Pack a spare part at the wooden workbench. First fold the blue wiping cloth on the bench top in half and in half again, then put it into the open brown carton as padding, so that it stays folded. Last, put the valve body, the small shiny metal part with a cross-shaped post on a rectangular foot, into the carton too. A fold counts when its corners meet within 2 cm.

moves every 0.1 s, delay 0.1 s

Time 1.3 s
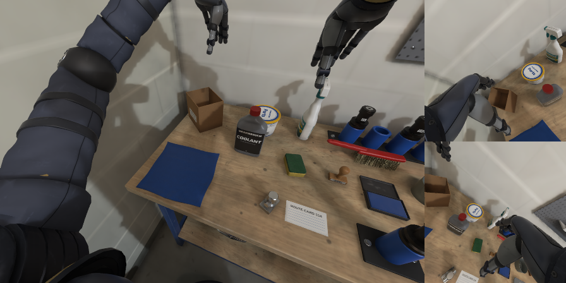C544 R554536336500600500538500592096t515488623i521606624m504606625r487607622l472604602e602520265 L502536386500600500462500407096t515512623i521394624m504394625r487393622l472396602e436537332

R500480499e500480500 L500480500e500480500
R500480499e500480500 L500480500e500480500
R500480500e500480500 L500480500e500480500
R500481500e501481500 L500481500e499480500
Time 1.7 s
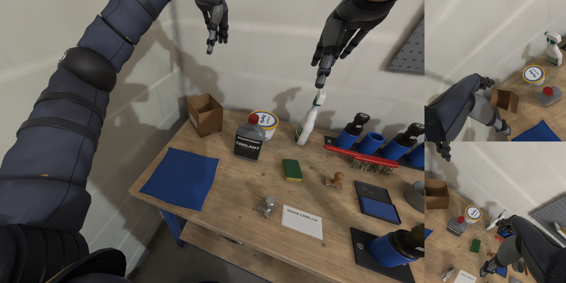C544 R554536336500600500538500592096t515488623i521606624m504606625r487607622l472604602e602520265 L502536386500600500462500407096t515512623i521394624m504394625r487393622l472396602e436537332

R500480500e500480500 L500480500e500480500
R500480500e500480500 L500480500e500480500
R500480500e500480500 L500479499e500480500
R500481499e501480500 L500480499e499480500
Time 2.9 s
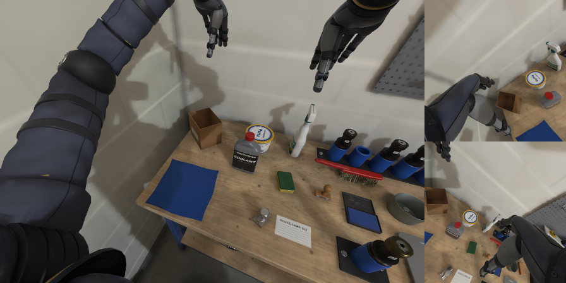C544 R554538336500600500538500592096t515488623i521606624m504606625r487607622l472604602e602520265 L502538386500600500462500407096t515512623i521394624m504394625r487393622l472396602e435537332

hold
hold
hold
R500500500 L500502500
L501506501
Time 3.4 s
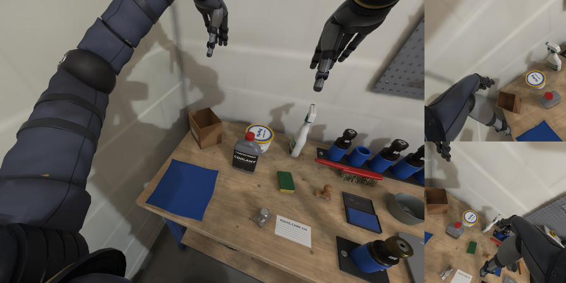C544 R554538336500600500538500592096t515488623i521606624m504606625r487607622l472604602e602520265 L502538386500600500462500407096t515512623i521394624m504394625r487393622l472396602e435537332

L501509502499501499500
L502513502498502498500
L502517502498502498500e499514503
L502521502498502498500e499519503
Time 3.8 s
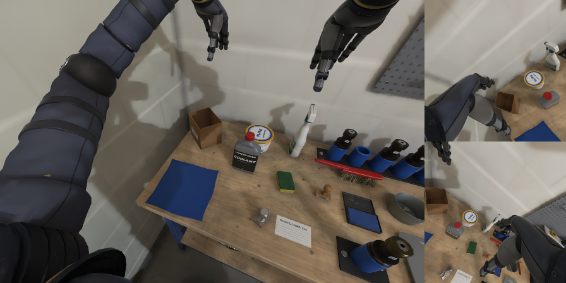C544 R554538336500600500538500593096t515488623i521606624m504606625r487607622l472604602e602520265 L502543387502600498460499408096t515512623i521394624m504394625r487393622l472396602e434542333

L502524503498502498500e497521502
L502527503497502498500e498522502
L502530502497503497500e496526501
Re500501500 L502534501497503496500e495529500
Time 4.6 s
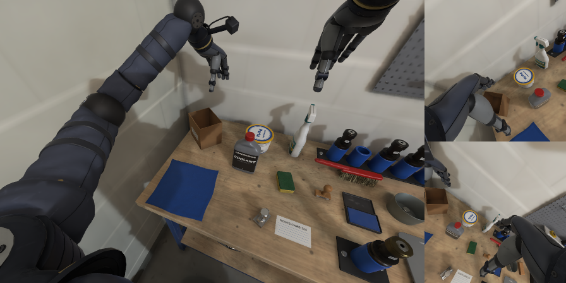C544 R554538336500600500538500592096t515488623i521606624m504606625r487607622l472604602e602520265 L504568388510599490454496411096t515512623i521394624m504394625r487393622l472396602e431562333

L493543497497501495500e490536491
L491543495497500495500e487536488
L489545494497500495500e486536485
L487545493497499496500e485535482
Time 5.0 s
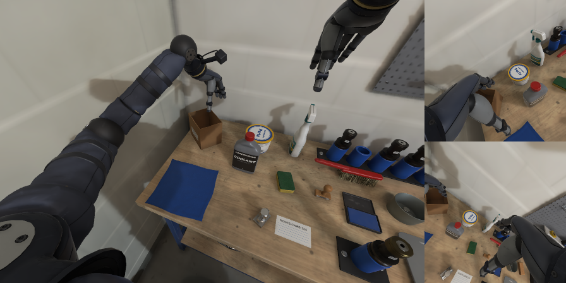C544 R554538336500600500538500592096t515488623i521606624m504606625r487607622l472604602e602520265 L501590386518597485453495412096t515512623i521394624m504394625r487393622l472396602e424582327

L484545491497498496500e484535479
L482544489498498496500e482533477
L480543488499498497500e481531474
L477542486499497497500e481529472
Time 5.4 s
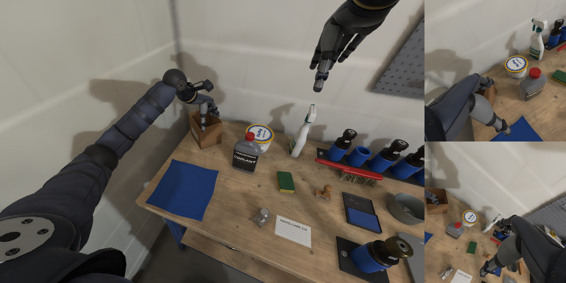C544 R554538336500600500538500592096t515488623i521606624m504606625r487607622l472604602e602520265 L494610382524595482455495411096t515512623i521394624m504394625r487393622l472396602e416596317

L475540484499497498500e480526469
L473538483499497499500e479522468
L471536482500496500500e478519467
L470534481501496500500e477516466
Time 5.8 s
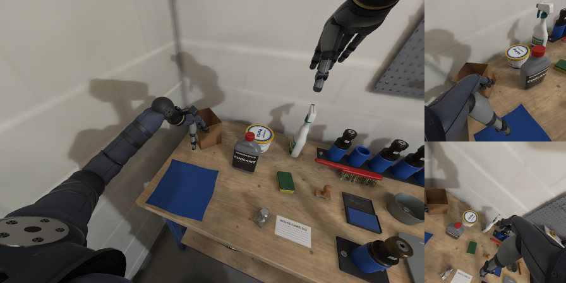C544 R554538336500600500538500593096t515488623i521606624m504606625r487607622l472604602e602520265 L484625376527595482458495409096t515512623i521394624m504394625r487393622l472396602e409605306

L469531480501497501500e477512465
L468528479501497502500e478508465
L468525479501497503500e479504465
L468521478502498503500e479501466
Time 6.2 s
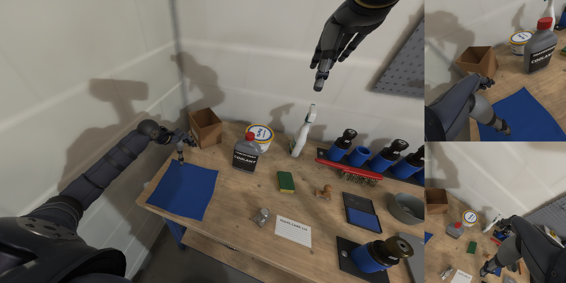C544 R554538336500600500538500593096t515488623i521606624m504606625r487607622l472604602e602520265 L468640366527595486464496407096t515512623i521394624m504394625r487393622l472396602e397611287

L469518478502498504500e479498467
L470516478502499505500e480495469
L472513479502499505500
L473510479502500505500
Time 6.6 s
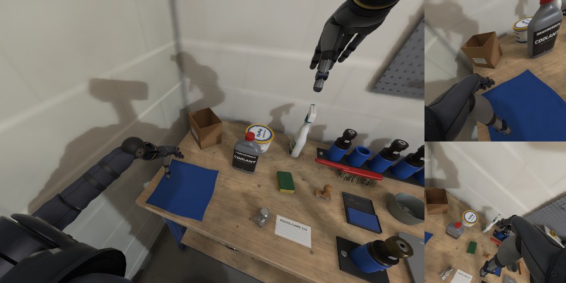C544 R554538336500600500538500593096t515488623i521606624m504606625r487607622l472604602e602520265 L454648357521597490466498406096t515512623i521394624m504394625r487393622l472396602e388609273

L475508479502501505500
L477506480503501505500
L480504482503501505500e486486479
L482502483502502505500e486484483
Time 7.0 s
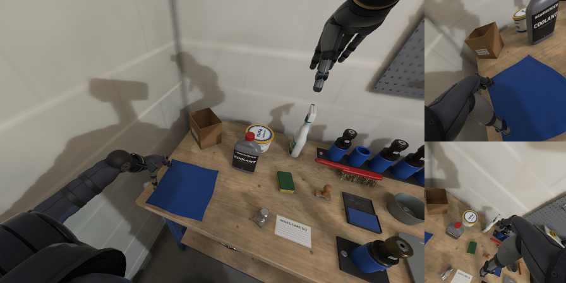C544 R554538336500600500538500593096t515488623i521606624m504606625r487607622l472604602e602520265 L443651348514599494466500406096t515512623i521394624m504394625r487393622l472396602e381603262

L484501484501502505500e488486484
L486500485502502504500e489485486
L488499486502502504500e490485487
L490499488501502504500e492486490
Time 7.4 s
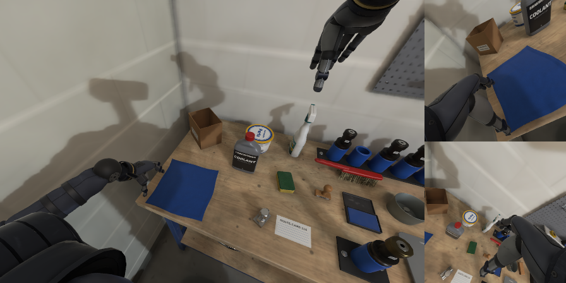C544 R554538336500600500538500592096t515488623i521606624m504606625r487607622l472604602e602520265 L436652341507600497463500407096t515512623i521394624m504394625r487393622l472396602e376597255

L491499489501503503500e493487492
L493499491501503503500e494489493
L495499492501502503500e495491494
L496498494501502502500e496492495
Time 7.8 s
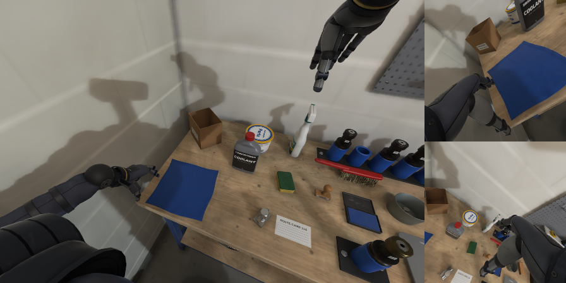C544 R554538336500600500538500592096t515488623i521606624m504606625r487607622l472604602e602520265 L433651337503600499460500408096t515512623i521394624m504394625r487393622l472396602e374593252

L496499495e497493496
L498499496500501501500e498495498
L499499497e498497499
hold
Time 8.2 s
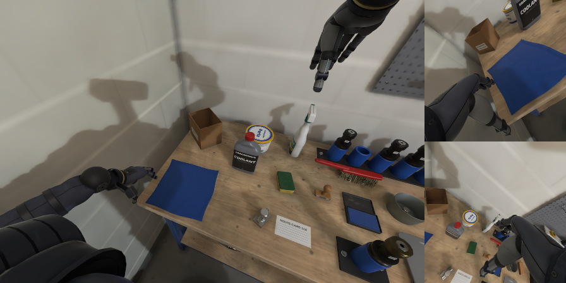C544 R554538336500600500538500592096t515488623i521606624m504606625r487607622l472604602e602520265 L431651335500600500458500409096t515512623i521394624m504394625r487393622l472396602e372590250

hold
hold
hold
R497511499500499500500t500508501i500492501m500492500r500492500l500494503 L500501500t500492501i500508501m500508500r500509500l500506503
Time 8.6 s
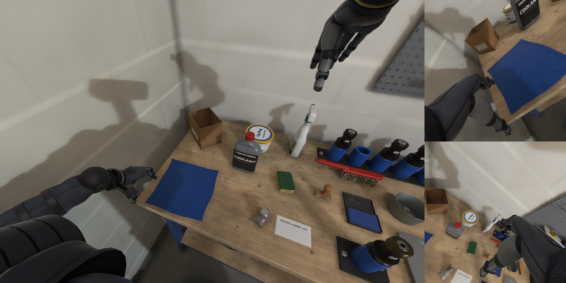C544 R554538336500600500538500592096t515488623i521606624m504606625r487607622l472604602e602520265 L431650335500600500458500409096t515512623i521394624m504394625r487393622l472396602e372589250

R494523498t500512501i500488501m500488500r500488500l500491505 L500502500t500489501i500512501m500512500r500512500l500509505
R493534498500498500500t500512501i500487501m500488500r500488500 L500502500t500488501i500513501m500512500r500512500
R491540497500497500500t500512500i500489500m500488500r500488500l501494503 L500502500t500488500i500511500m500512500r500512500l500506503
R489546497500497500500t500512500i500488500m500488500r500488500l501492503 L500502500t500488500i500512500m500512500r500512500l501508503
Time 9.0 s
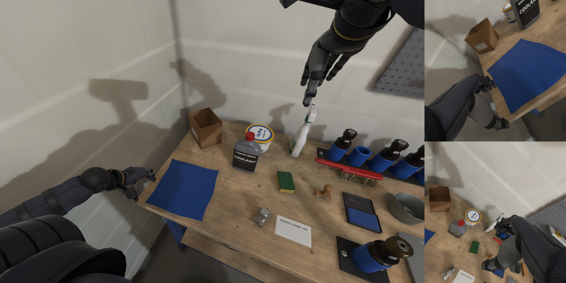C544 R551549336500600500536500593078t515500624i521593626m504594625r488595622l472596607e604524266 L431651335500600500458500409079t515500624i521407626m504406625r488405622l472404607e372590250

R488548497500497500500t500513500i500489500m500488500r500488500l501490502 L500502500t500487500i500511500m500512500r500512500l501510502
R488549496500497500500t500513500i500489500m500488500r500488500l500489501 L500503500t500487500i500511500m500512500r500512500l500511501
R487549496500497500500t500511500i500489500m500488500r500488500l500488500 L500504500t500489500i500511500m500512500r500512500l500512500
R487549496500497500500t500509500i500495500m500495500r500495500l500489500 L500504500t500491500i500505500m500505500r500505500l500511500
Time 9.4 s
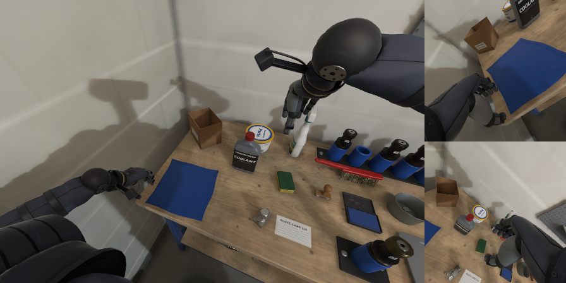C544 R546571334501600500531500595049t515515624i521579626m504580625r488580622l473584609e606534268 L431652335500600500458500409050t515485624i521421626m504421625r488421622l473416609e372590250

R488549497500497500500t500502500i500495500m500495500r500495500l500494500 L500503499t500498500i500505500m500505500r500505500l500506500
R488549497500497501500t500502500m500497500l500497500 L500503499t500498500m500503500l500504500
R488549496500497501500i500496500m500498500l500499500 L500503500i500503500m500502500l500501500
R488549496500496500500t501509498i500494499m500497499 L500502500t500491498i500506499m500503499
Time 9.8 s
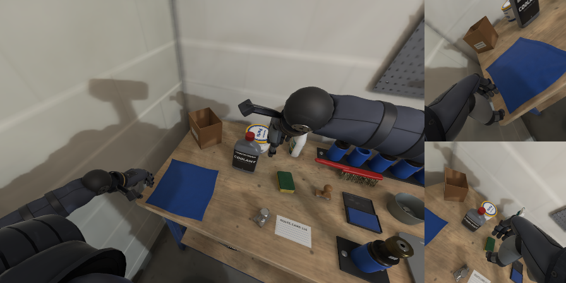C544 R540595333500600500526500596037t515520624i521572626m504573625r488573622l473575609e606547272 L431654335500600500458500409037t515480624i521428626m504428625r488427622l473425609e373591250

R487549496500496500500t500501500i500500499m500499500 L500502500t500498500i500502500m500501500
R486548496500497500500i500501500 L500503500i500499500
R484547496500497500500 L500503500t500503501
R478543494 L500502500m500499500
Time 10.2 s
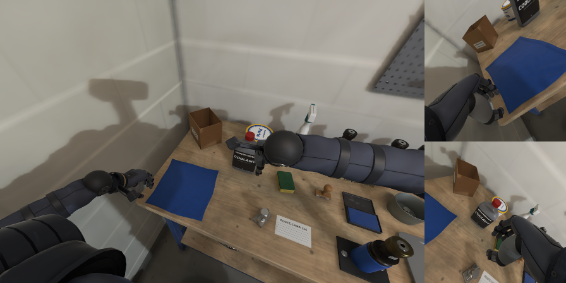C544 R534614331500600500522500598034t515523624i521571625m504572625r488573622l473575609e604556274 L431655335500600500458500409033t515477624i521429625m504428625r488427622l473425609e373591250

R471539492500498500500 L500502500t500501500
R465535490500498500500 L500502500
R461531489500498500500 L500502500
R460529489501498500500 L500502500
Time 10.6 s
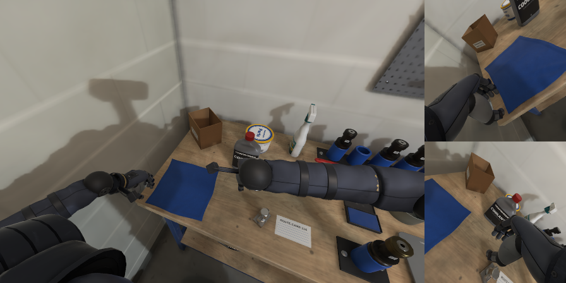C544 R518632327500600499518500598035t515522624i521572625m504572625r488573622l473575609e591569281 L431656335500600500458500409036t515478624i521428626m504428625r488427622l473425609e373592250

R460529489501498500500
R460529489500498500500 L500502499
R461528489500498500500e465526505 L500502499
R463527490e468539496 L500502500
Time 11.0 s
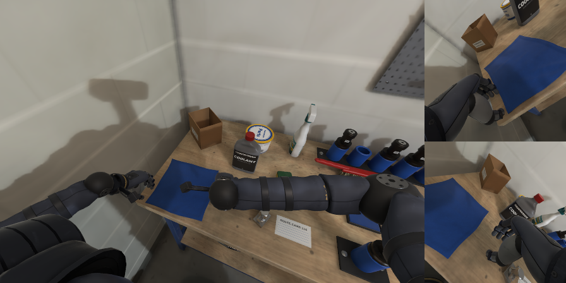C544 R501645322501600500515500599035t515522624i521572625m504572625r488573622l473575609e575580285 L431657335500600500458500409036t515478624i521428626m504428625r488427622l473425609e373592250

R465525490500498501500e472547488
R470522491e475543485 L500501500
R475518493501499500500e477535485 L500501499
R482513495501499500500e482525488
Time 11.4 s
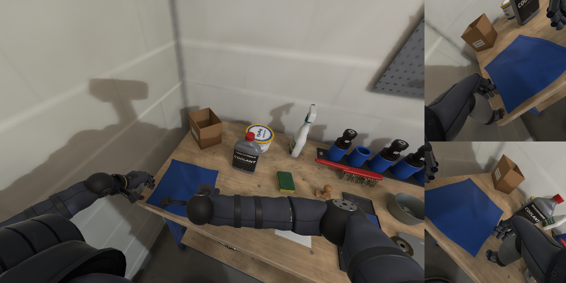C544 R487655319500600500513500599035t515522624i521571625m504572625r488573622l473575609e563598279 L431658335500600500458500409036t515478624i521428626m504428625r488427622l473425609e373592250

R488509496e489516491 L500501500
R493505498e494511494
R497503499e497508495
Re499504497
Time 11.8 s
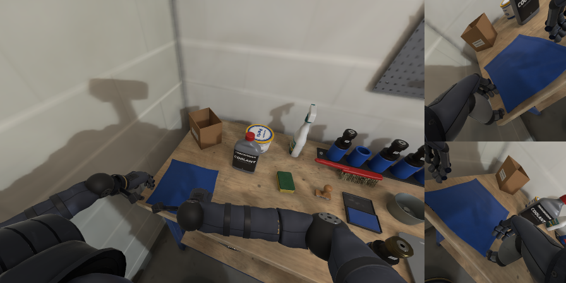C544 R483658318500600500512500599035t515522624i521572625m504572625r488573622l473575609e560603276 L431658335500600500458500409036t515478624i521428626m504428625r488427622l473425609e374592250

hold
hold
R501510500 L501510499500501501500
R502519500 L502520499
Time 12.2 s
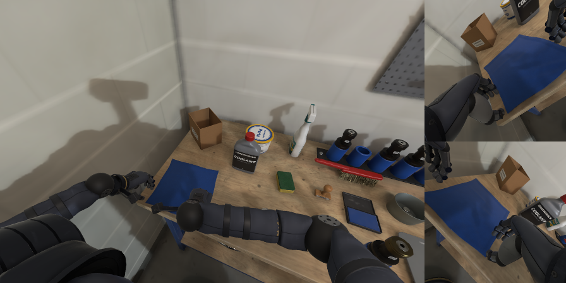C544 R483659318500600500512500599035t515522624i521572625m504572625r488573622l473575609e560604276 L431659335500600500458500409036t515478624i521428626m504428625r488427622l473425609e374593250

R503523499e500502499 L502522500
R502522499e499499501 L502521499
R501516499e498500500 L502517499
R501510499e499500500 L501511499
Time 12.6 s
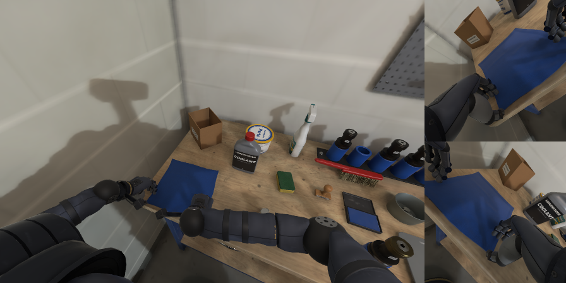C544 R484668318500600500512500599035t515522624i521572625m504572625r488573622l473575609e559605275 L432668334499600500457499410036t515478624i521428626m504428625r488427622l473425609e376597250

R500505499 L500505499
R500502500 L500502500
hold
R501501500499500500500i500501500m500501500
hold
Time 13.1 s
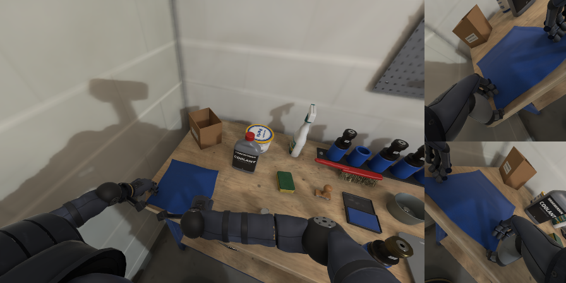C544 R484670318500600500512500599035t515522624i521571625m504572625r488573622l473575609e559605276 L432670335499600500457500410036t515478624i521428625m504428625r488427622l473425609e377599250

Lm500501500
R500501500
R500502500 L500502500
R500503500 L500504500
R500504500 L500504500
